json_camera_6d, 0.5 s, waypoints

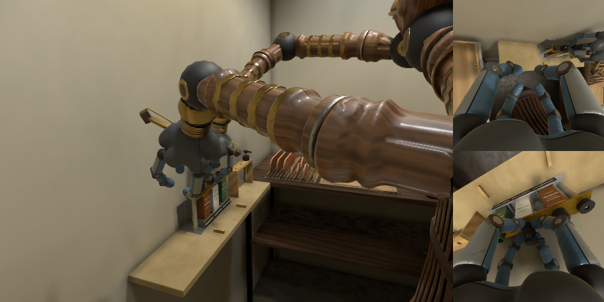R -61 96 1148, -18 92 35, -98 -18 -3, 28, tips 0 -24 178, 23 0 178, 0 24 178, -24 0 178. L -100 66 734, -22 62 75, -35 -77 53, 43, tips 0 31 179, 31 0 179, 0 -31 179, -31 0 179. Base. Camera 552, -4 -96 -27
{"right": {"position": [-0.061, 0.096, 1.148], "rotation": [-0.042, 0.352, -0.935, -0.982, -0.185, -0.026], "gripper": 0.028, "thumb": [0.000, -0.024, 0.178], "index": [0.023, 0.000, 0.178], "middle": [0.000, 0.024, 0.178], "ring": [-0.024, 0.000, 0.178]}, "left": {"position": [-0.100, 0.066, 0.734], "rotation": [-0.912, 0.142, -0.385, -0.345, -0.772, 0.533], "gripper": 0.043, "thumb": [0.000, 0.031, 0.179], "index": [0.031, 0.000, 0.179], "middle": [0.000, -0.031, 0.179], "ring": [-0.031, 0.000, 0.179]}, "base": [0.000, 0.000, 0.000]}

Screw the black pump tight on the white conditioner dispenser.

{"right": {"position": [-0.062, 0.096, 1.149], "rotation": [-0.828, 0.046, -0.559, -0.529, -0.397, 0.750], "gripper": 0.013, "thumb": [0.000, -0.012, 0.172], "index": [0.006, 0.000, 0.169], "middle": [0.000, 0.007, 0.169], "ring": [-0.008, 0.000, 0.170]}, "left": {"position": [-0.100, 0.066, 0.734], "rotation": [-0.912, 0.142, -0.385, -0.345, -0.772, 0.533], "gripper": 0.043, "thumb": [0.000, 0.031, 0.179], "index": [0.032, 0.000, 0.179], "middle": [0.000, -0.032, 0.179], "ring": [-0.031, 0.000, 0.179]}, "base": [0.000, 0.000, 0.000]}
